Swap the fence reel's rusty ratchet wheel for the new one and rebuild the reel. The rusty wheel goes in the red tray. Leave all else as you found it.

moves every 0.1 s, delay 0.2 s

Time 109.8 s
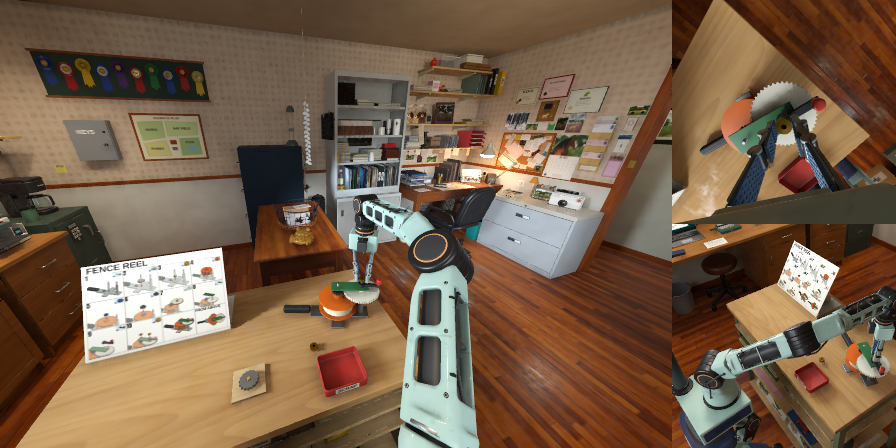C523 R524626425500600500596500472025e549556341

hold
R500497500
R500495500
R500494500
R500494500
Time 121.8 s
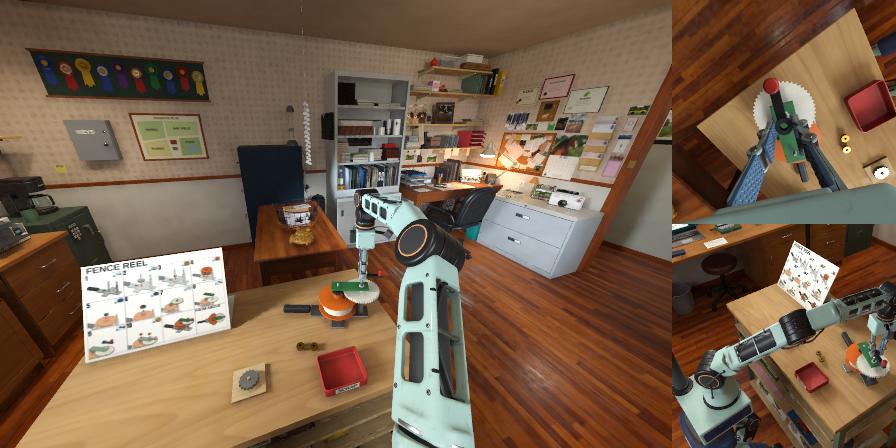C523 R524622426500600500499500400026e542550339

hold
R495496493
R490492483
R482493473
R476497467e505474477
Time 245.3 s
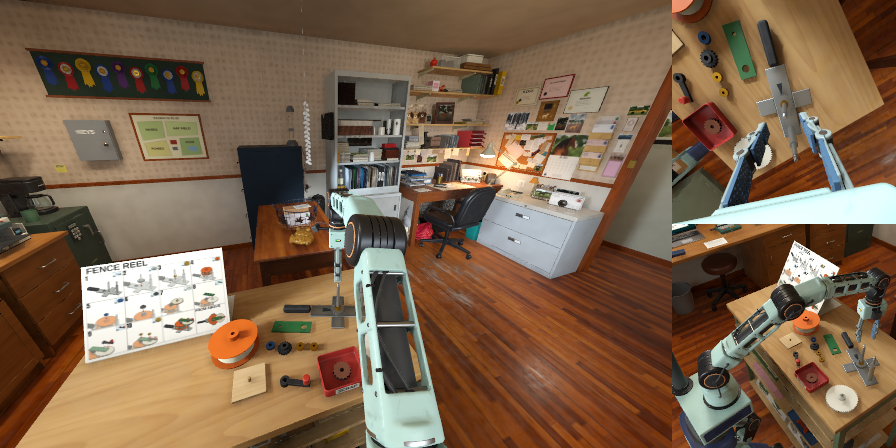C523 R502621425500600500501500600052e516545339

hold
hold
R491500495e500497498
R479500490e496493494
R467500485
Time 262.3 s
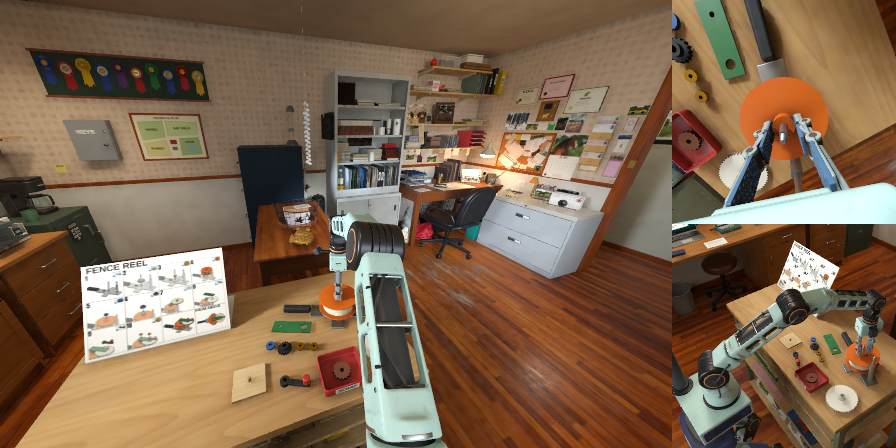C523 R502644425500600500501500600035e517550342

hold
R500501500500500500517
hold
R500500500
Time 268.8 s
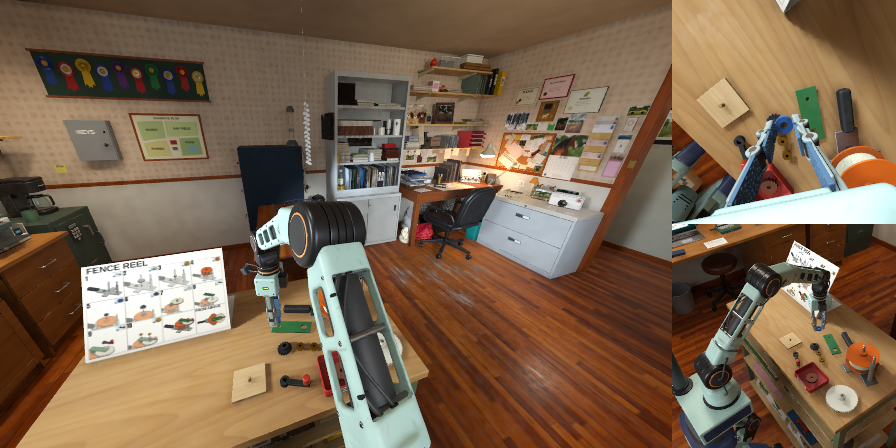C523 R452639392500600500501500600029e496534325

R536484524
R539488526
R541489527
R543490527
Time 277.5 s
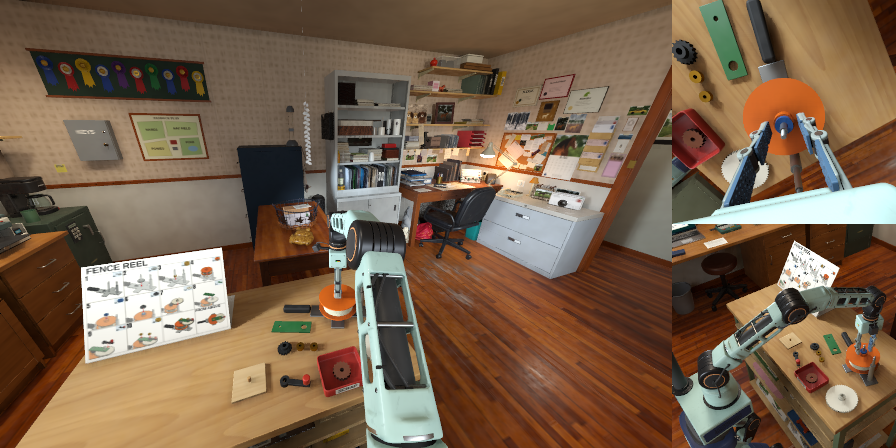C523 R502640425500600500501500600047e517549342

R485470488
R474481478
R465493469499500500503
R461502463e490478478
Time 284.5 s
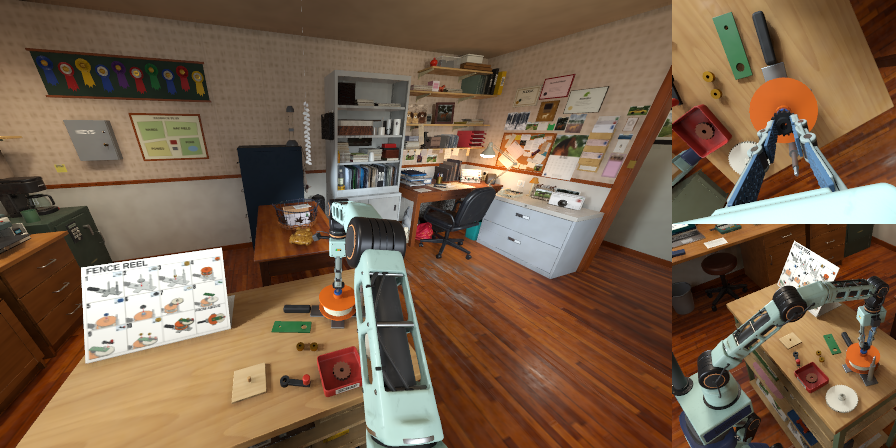C523 R502630426500600500501500600025e517547340

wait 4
R499500499
hold
R500501500
R500503500
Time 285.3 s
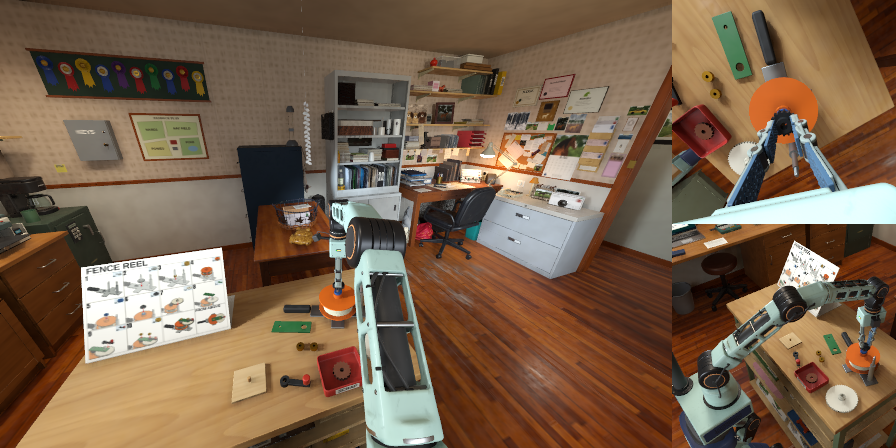C523 R502631426500600500501500600025e517547340

R500504500
hold
hold
hold
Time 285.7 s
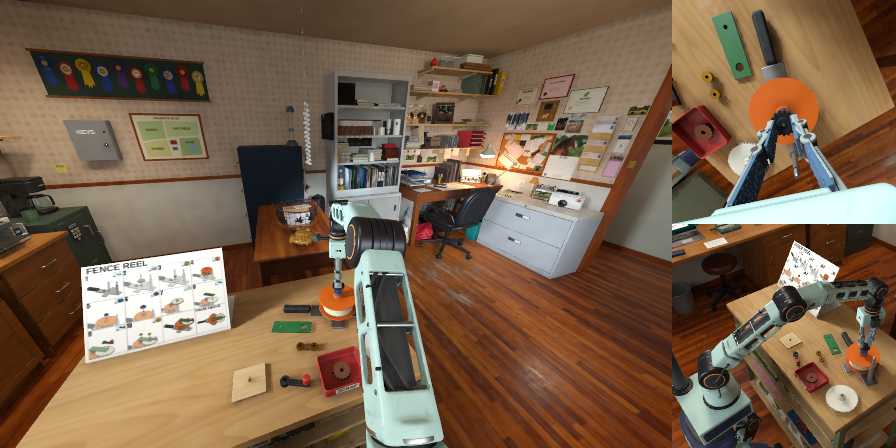C523 R502631426500600500501500600025e517547340

R499503499
R499503498
hold
R500502499
hold
R501502500
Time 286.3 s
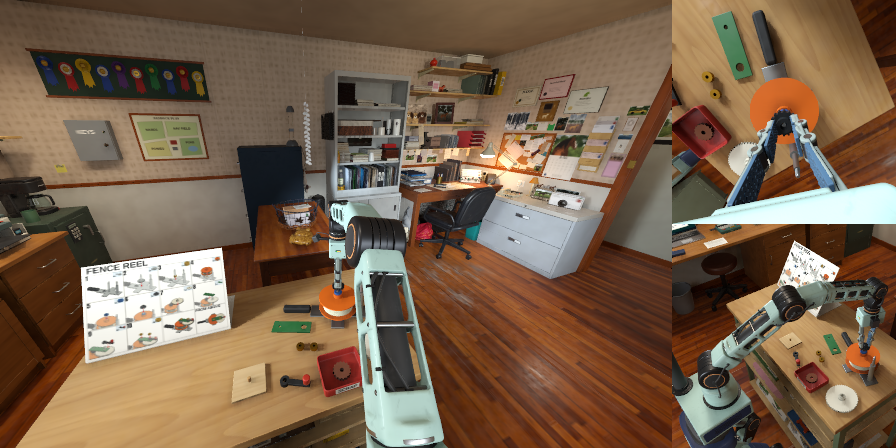C523 R502631425500600500501500600025e517546340

hold
R500502501
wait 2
R499502501
hold
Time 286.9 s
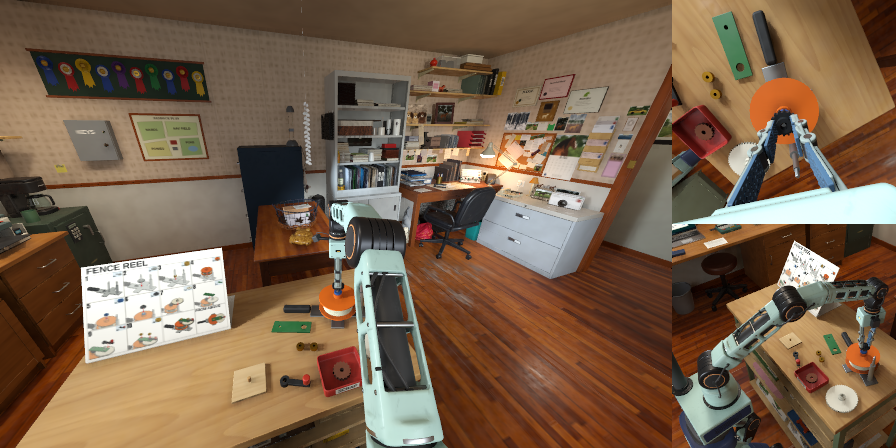C523 R502631426500600500501500600025e517547340

R499502500
R499502499
hold
hold
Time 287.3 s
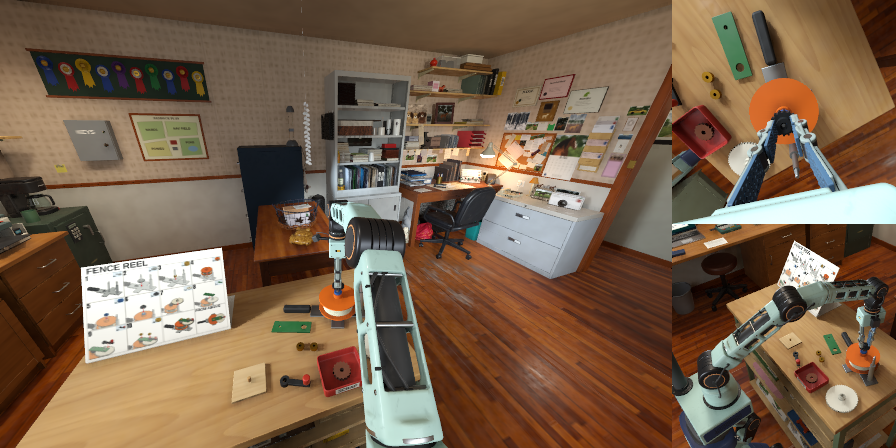C523 R502631426500600500501500600025e517547340

R501500500
R501499499
Re504500500
R501500500
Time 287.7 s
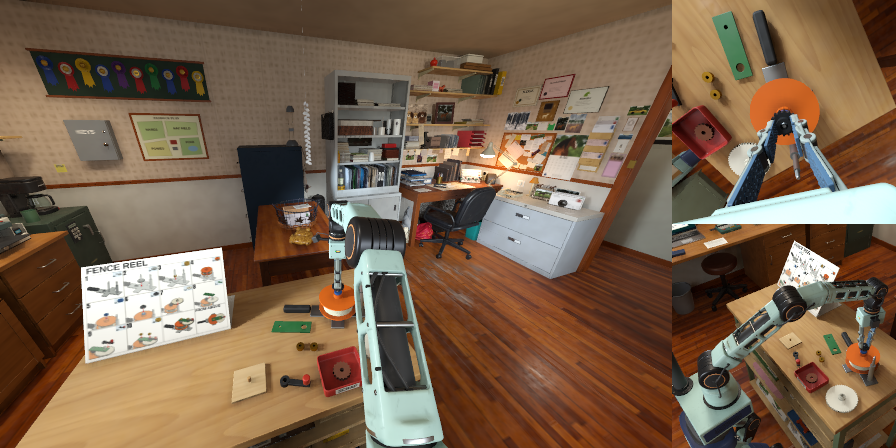C523 R502631425500600500501500600025e517546340

hold
R500500501
hold
hold
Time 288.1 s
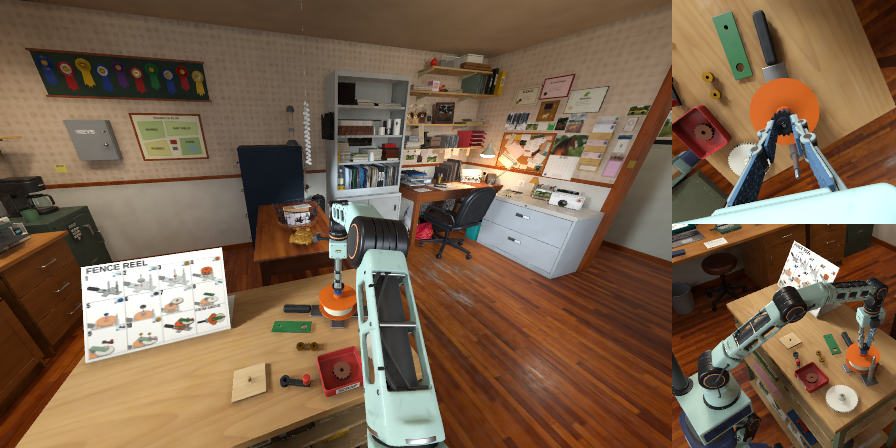C523 R502631425500600500501500600025e518547340

hold
R501500499
hold
R501500500
hold
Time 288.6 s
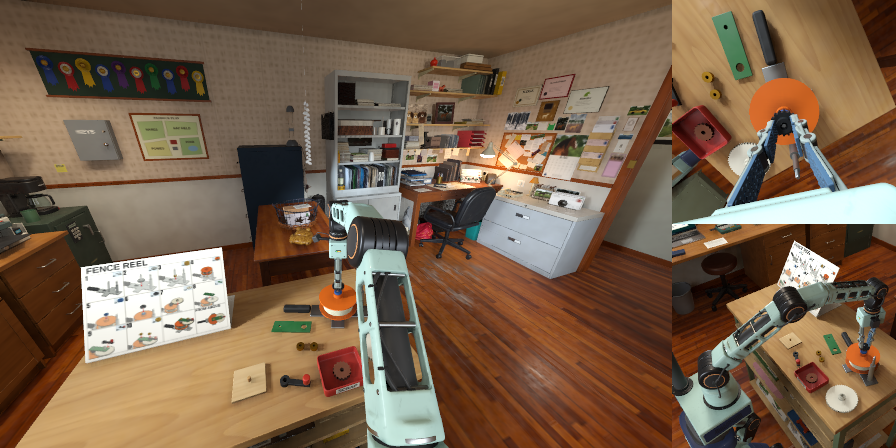C523 R502631425500600500501500600025e518547340

R500500501
hold
R499500500
hold
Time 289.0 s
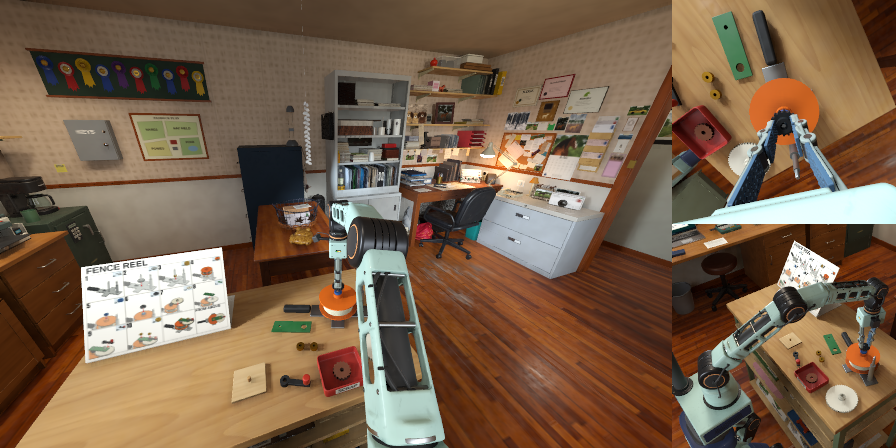C523 R502631426500600500501500600025e518547340

hold
R500500499
hold
R500499499
hold
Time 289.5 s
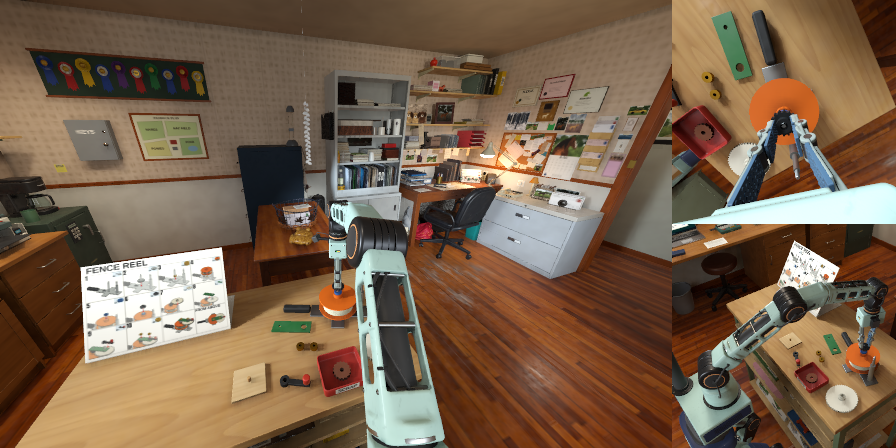C523 R502631425500600500501500600025e517547340

R500500500
R501500500
hold
R501500500
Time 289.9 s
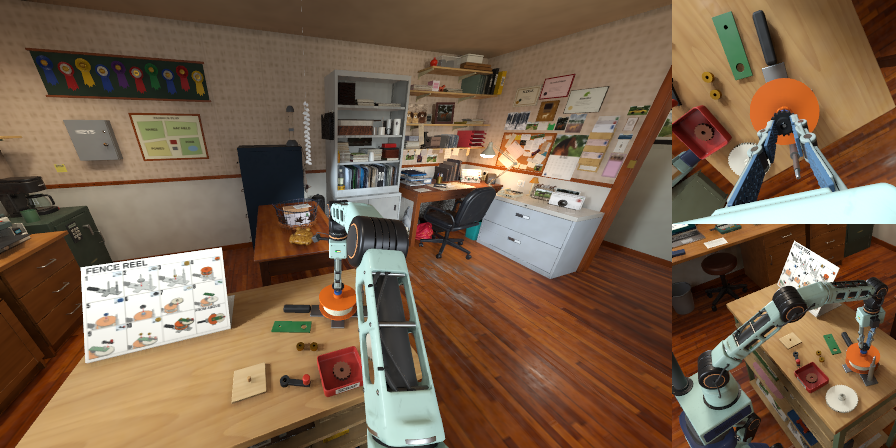C523 R502631425500600500501500600025e518546340

hold
R501500501
hold
R500501500
hold
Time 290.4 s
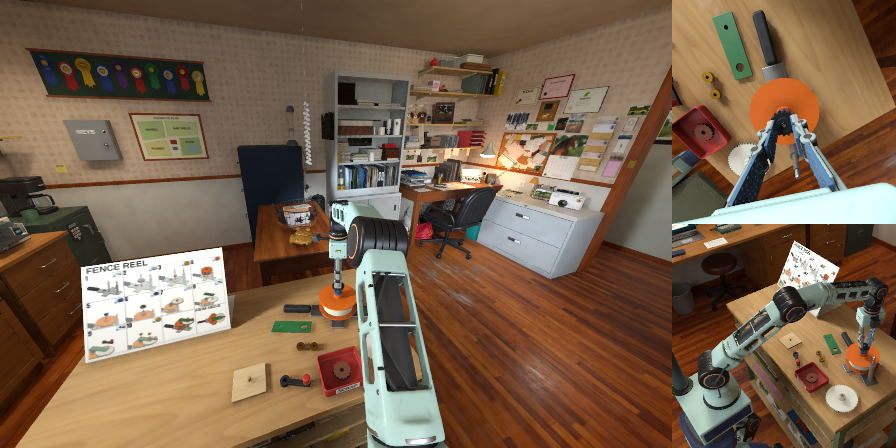C523 R502631425500600500501500600025e518547340

hold
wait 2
R500502500
R500504500
R500507500
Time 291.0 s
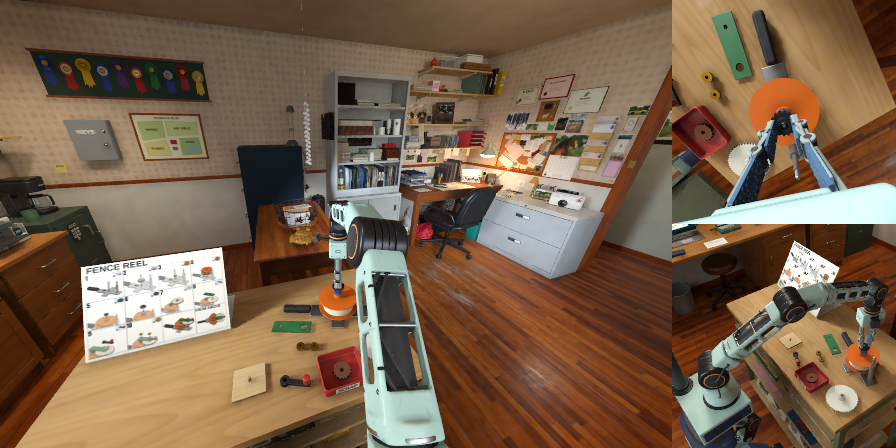C523 R502632425500600500501500600025e518547340

R500508499
R500508499
R501507500
R501506500
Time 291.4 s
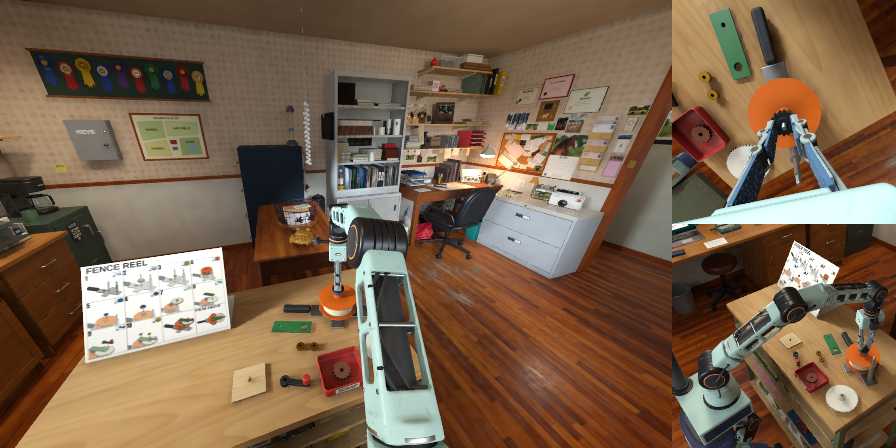C523 R502635425500600500501500600025e518547341

R501504500
R501503500
hold
hold
R500502500500500500518
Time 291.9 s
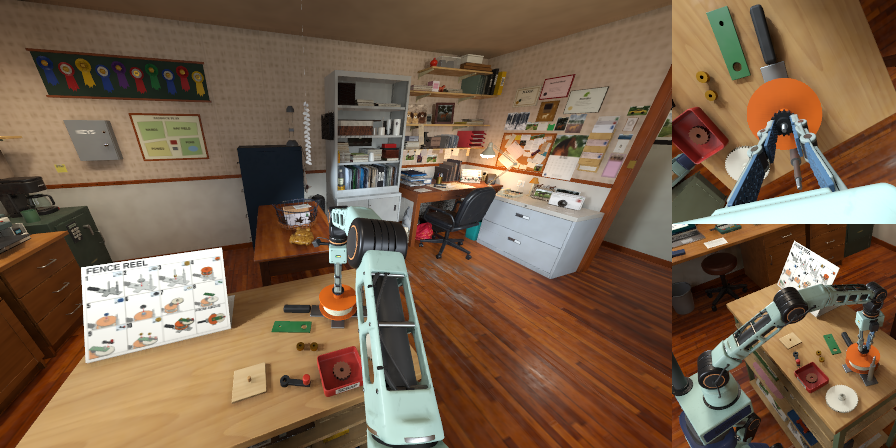C523 R502636426500600500501500600025e518548341

R500501500
hold
hold
R500500500
hold
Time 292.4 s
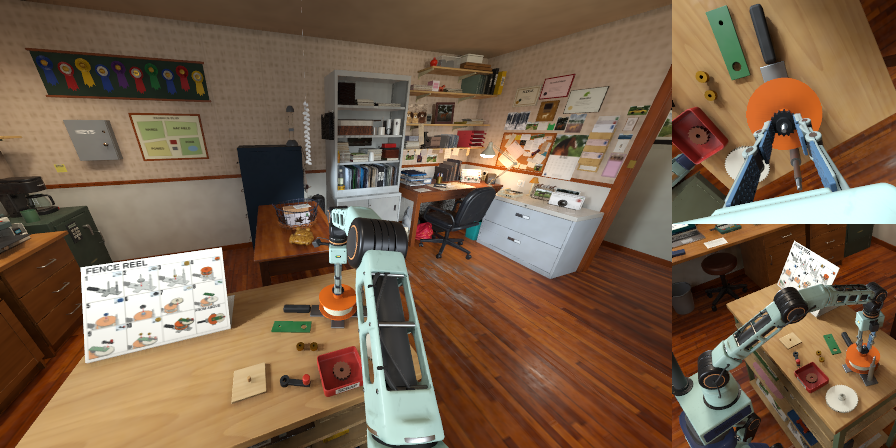C523 R502636425500600500501500600042e518547341

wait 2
R500488500
R502475500
R513465500
R527465500500500500503
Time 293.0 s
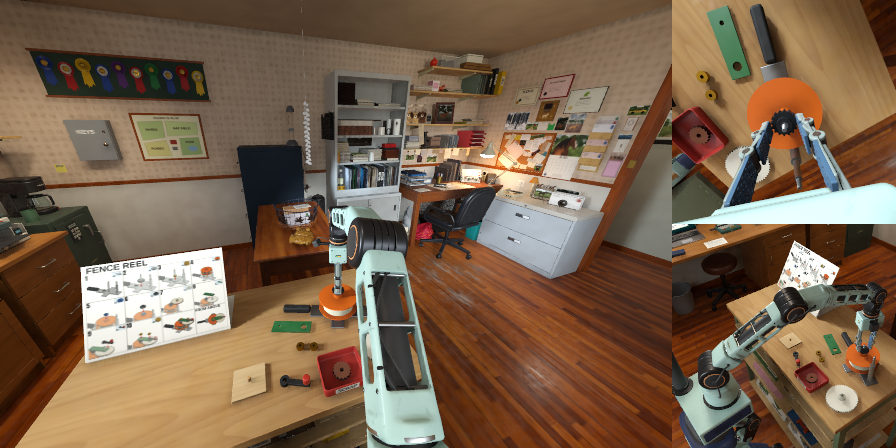C523 R502633425500600500501500600043e518546340

R540474500
R546487500499500500503
R537496501
R524499501
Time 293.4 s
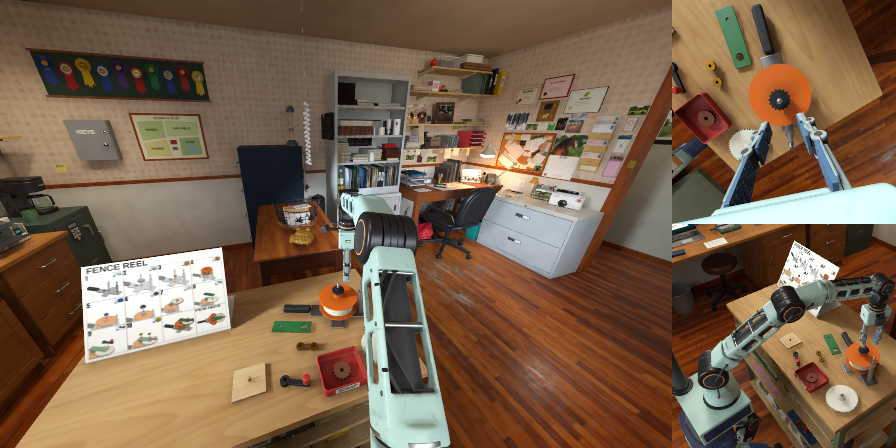C523 R512621425500600501501499600046e522543338

R511500499
hold
hold
hold
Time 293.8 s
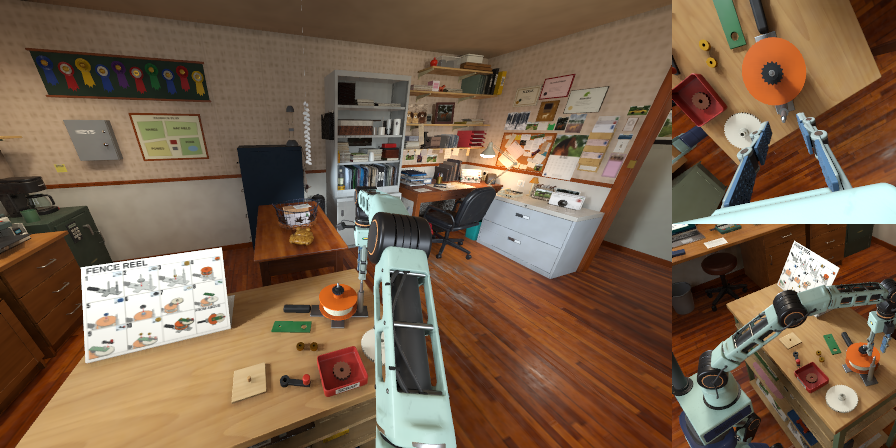C523 R524620425500600500501500600046e527544338

hold
R504501491
R508502479
R512504467e511470472
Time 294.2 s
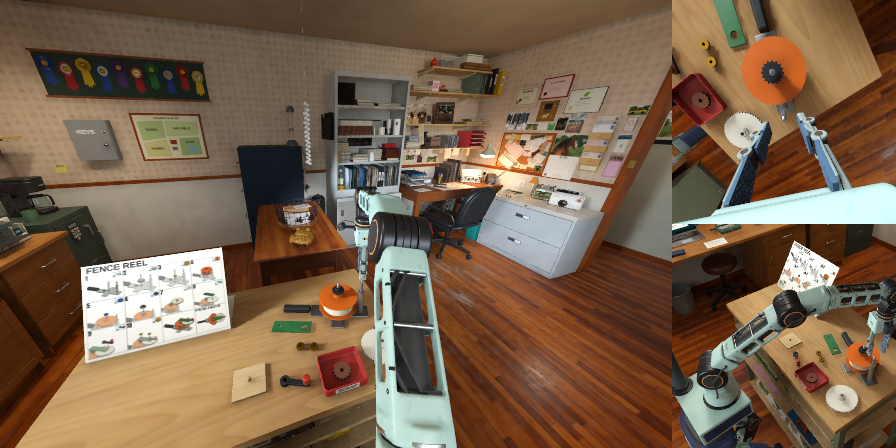C523 R524620425500600500501500600046e527542337

R515508460
R516514456
R514519456
R514524458
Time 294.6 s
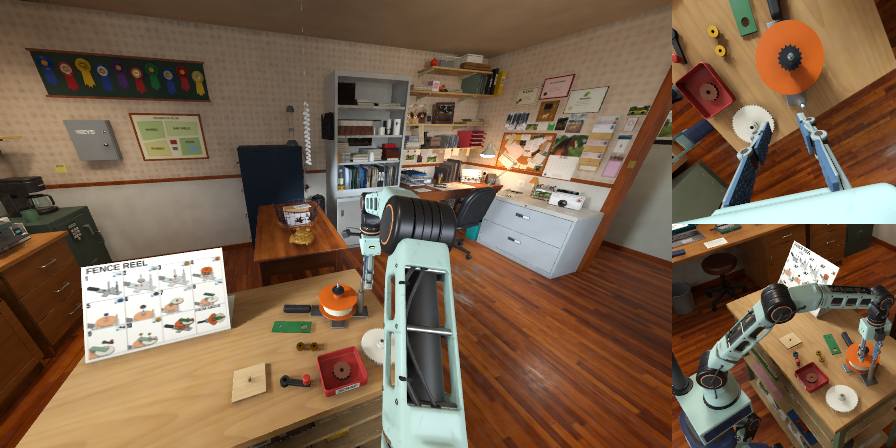C523 R530623410500600500501500600046e531529323

R514528462
R511532470
R508537477
R506542486
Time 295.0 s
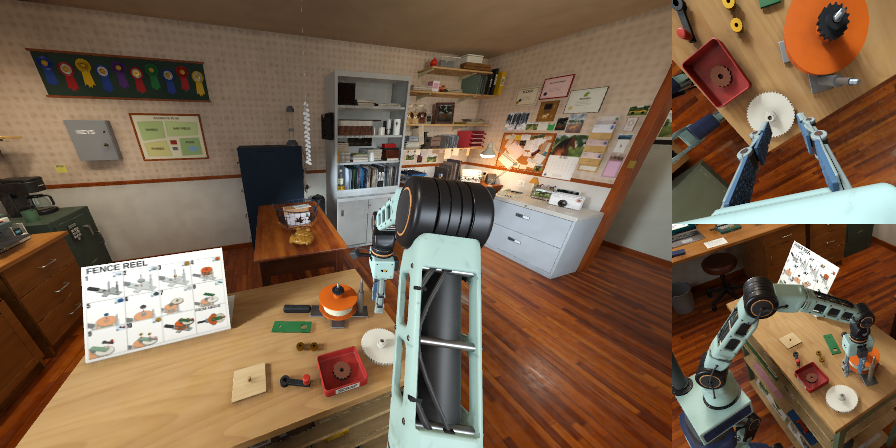C523 R535632395500600500501500600046e532524316

R506545491e509511514
R504541495e509513516
R501533499
R499524500
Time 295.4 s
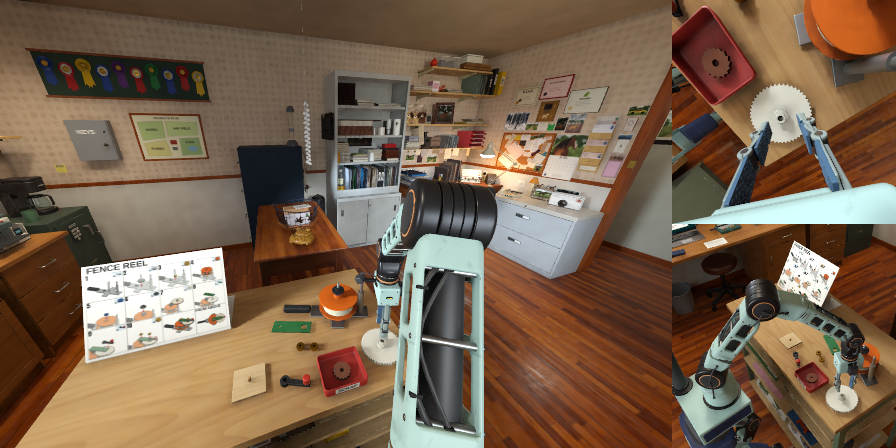C523 R538650388500600499501501600046e535526318

R499516500
R500507499
hold
hold
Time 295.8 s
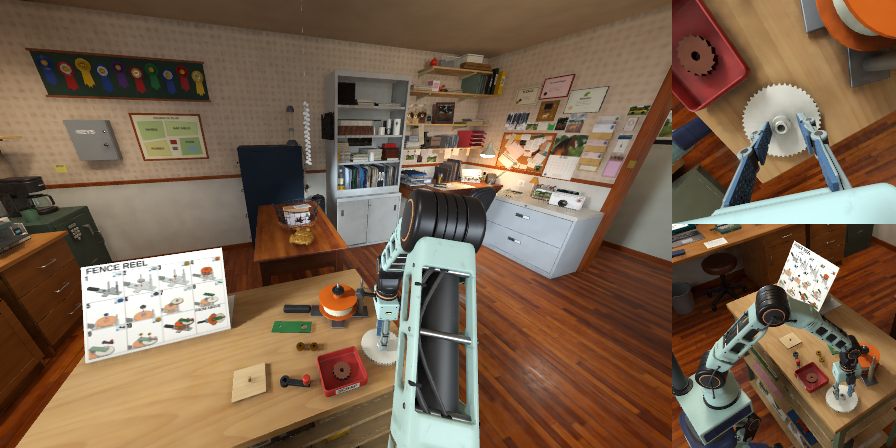C523 R538662387500600499501501600046e536531324

hold
hold
R501500498
R502500497500500500503
R502500498500500500503
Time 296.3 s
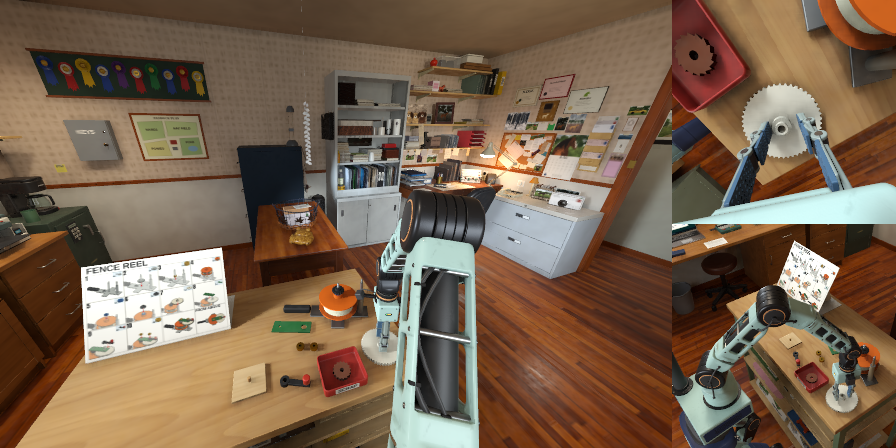C523 R538662387500600500501500600046e536531324

R500500499500500500503
R500500500500500500495
R500500500
R500500500500500500471
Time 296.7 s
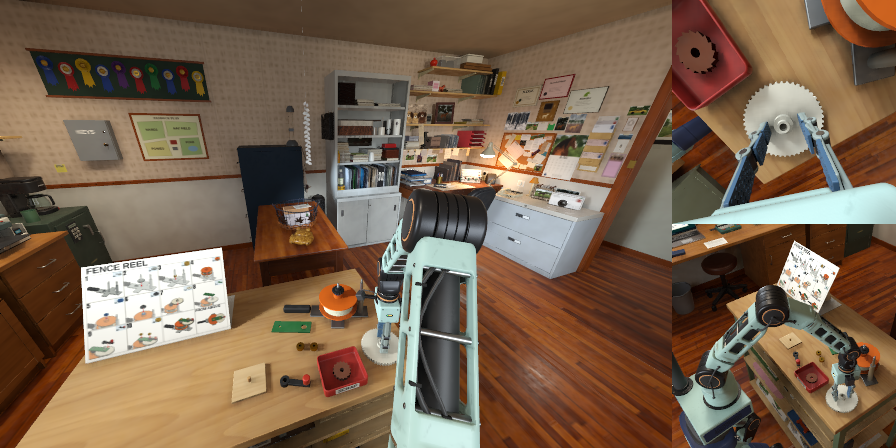C523 R539662386500600500501500600048e536530323

hold
hold
hold
hold
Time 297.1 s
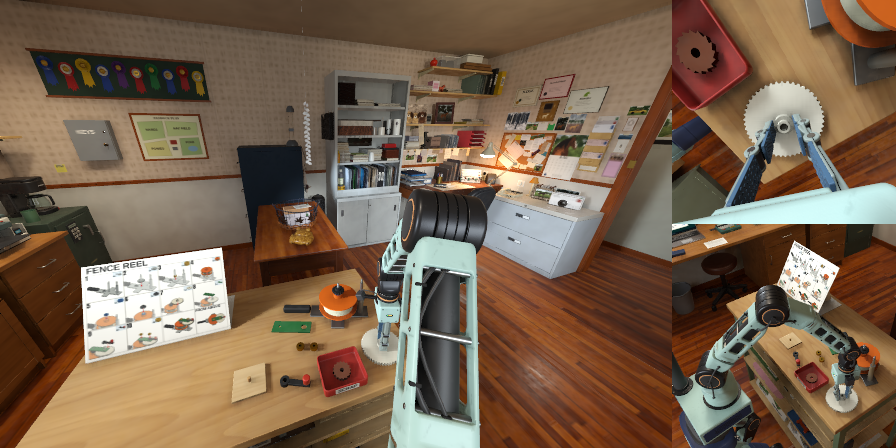C523 R539662386500600500501500600031e536530323

hold
hold
hold
R500491500
R500479501
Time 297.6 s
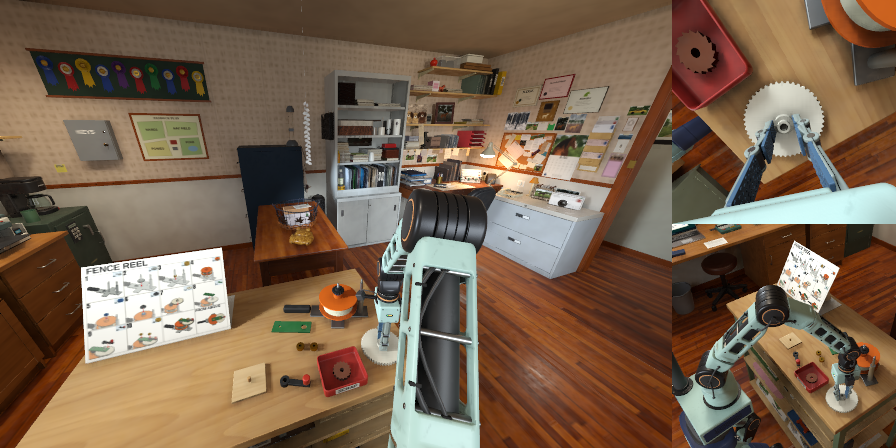C523 R539662386500600500501500600031e536530323

R500465501
R500455502
R499449505500501500500
R497446508
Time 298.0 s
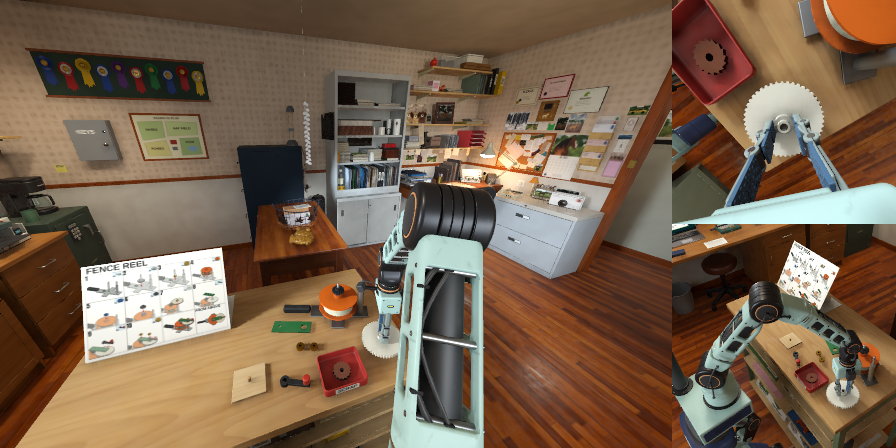C523 R539651386500600500501500600031e535527319

R494451511e497492488
R493458514
R493467521
R490475527
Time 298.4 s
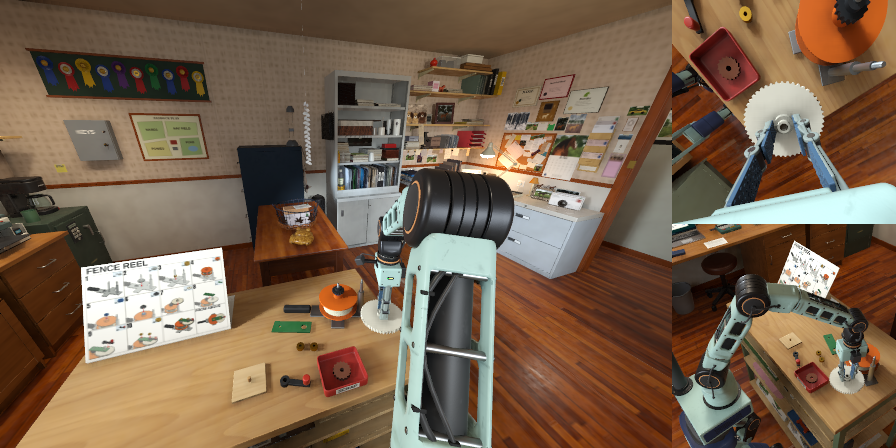C523 R537629390500600500502500600031e532521311

R487483537
R484487544
R482492548
R482496548
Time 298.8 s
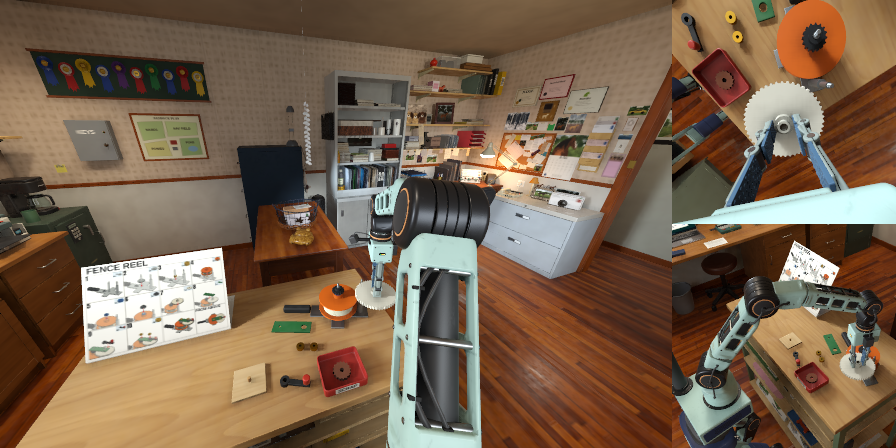C523 R532619404500600499502501600031e531525317

R485501541
R489505532
R494508519
R499509507
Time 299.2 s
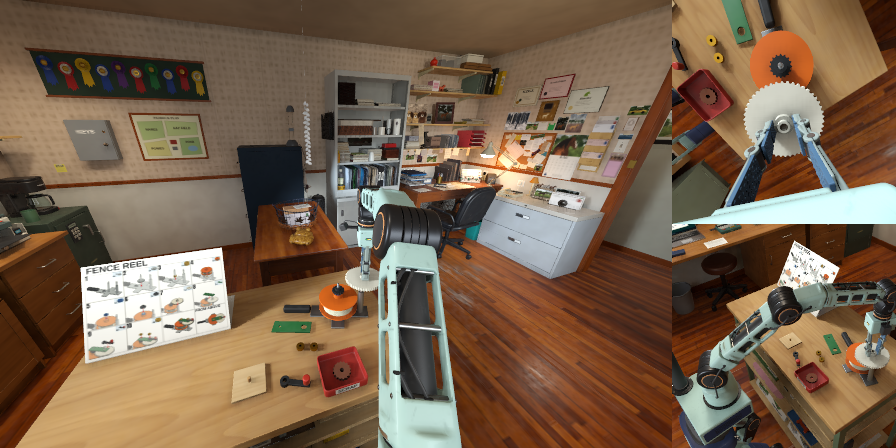C523 R525618422500600499502501600031e528539334

R500505501
hold
R500499500
hold
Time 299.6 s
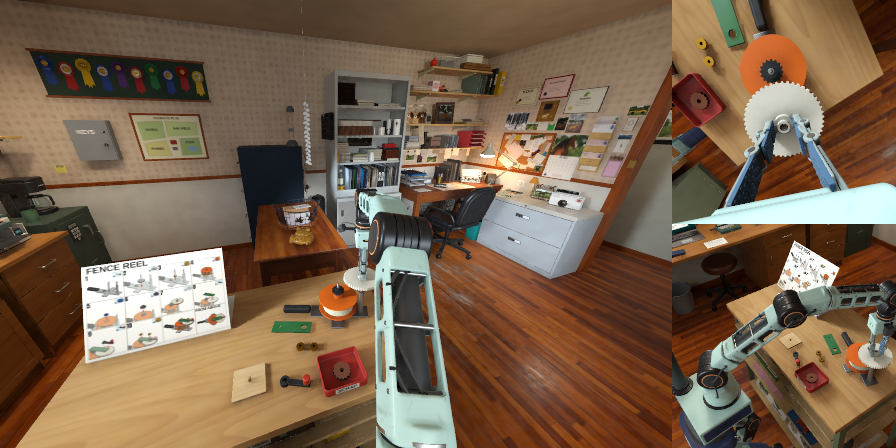C523 R524621425500600500502500600031e527544338

hold
R500501500
R501502499
R501502499
R501502500
R500503500
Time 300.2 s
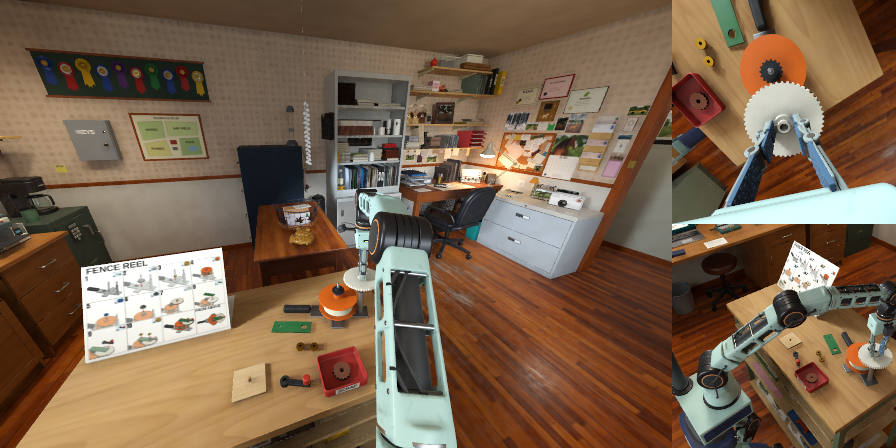C523 R525622425500600500502500600031e527544338

R500505499
R500505499
R501504500
R501503500
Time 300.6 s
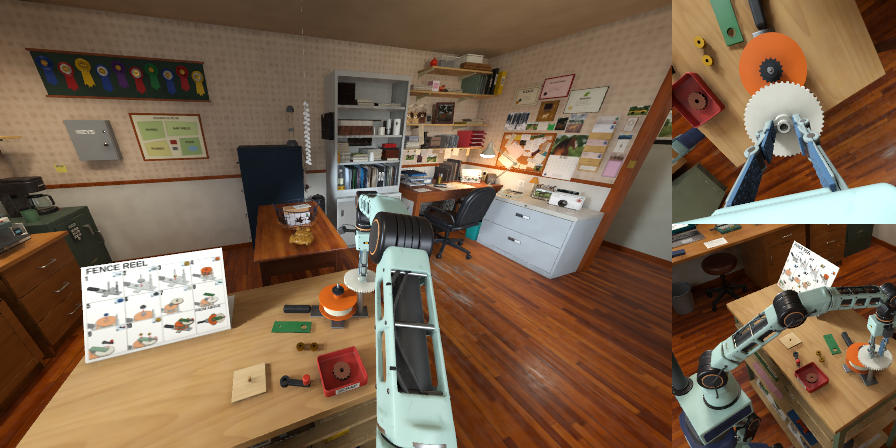C523 R525624425500600500502500600031e527544338

R500502500
hold
hold
hold
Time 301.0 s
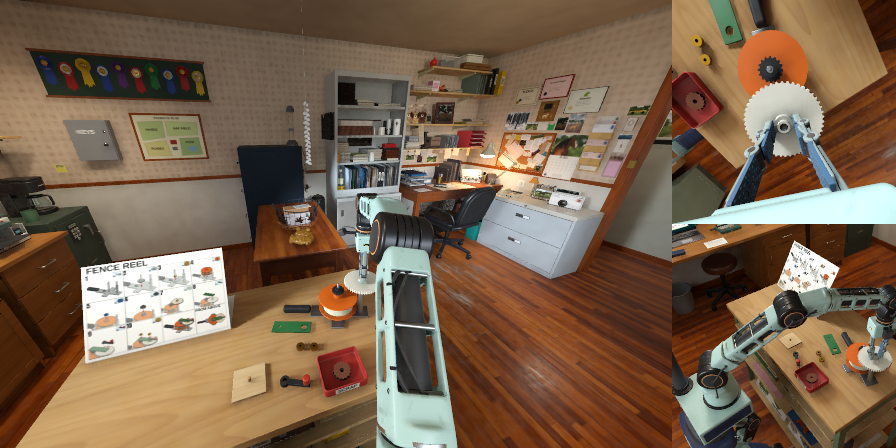C523 R525625425500600500502500600031e527544338

R500502500
R500504500
R500504500
R500504500e504501500
R500505500
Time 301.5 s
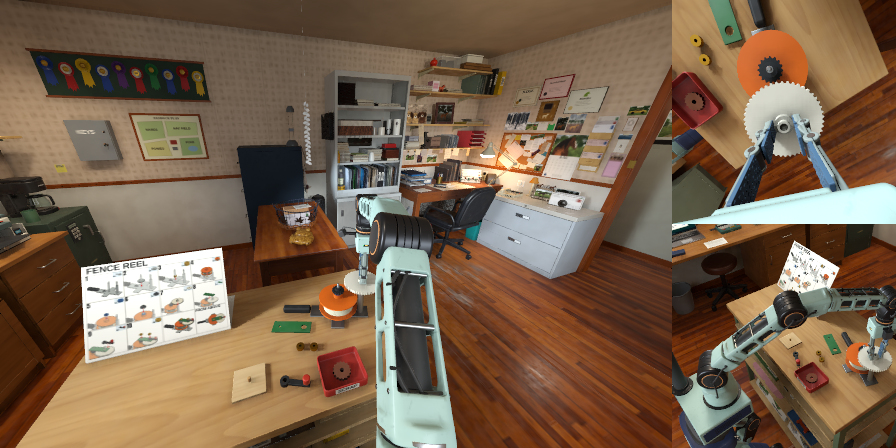C523 R525626425500600500502500600031e527544338

R500506500
hold
hold
hold
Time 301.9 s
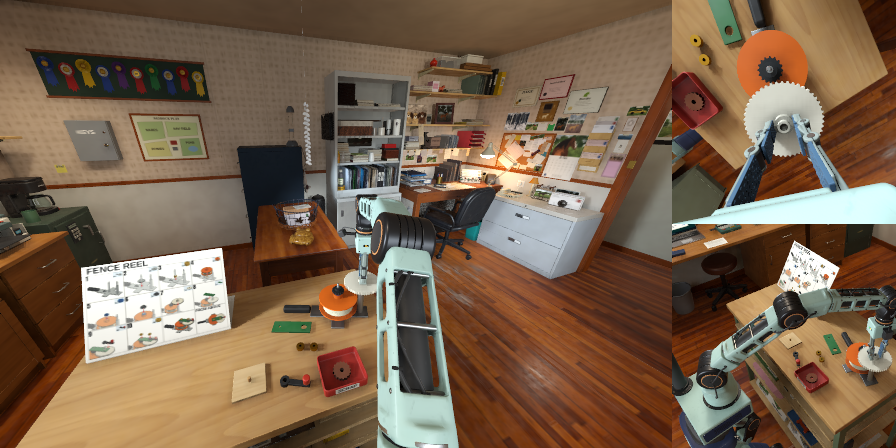C523 R525626425500600500502500600031e528544338

R499506499
hold
R499506498
hold
R500506498
R500506499
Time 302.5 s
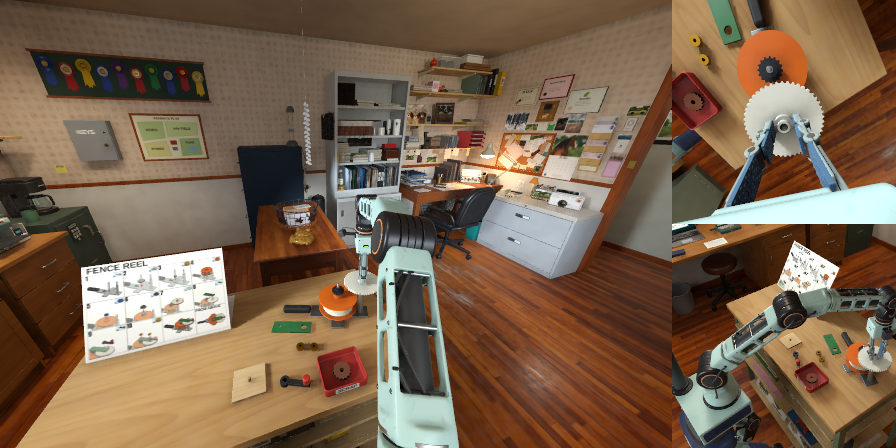C523 R525626425500600501502499600031e528544338

hold
R500506500
hold
R499506501
hold
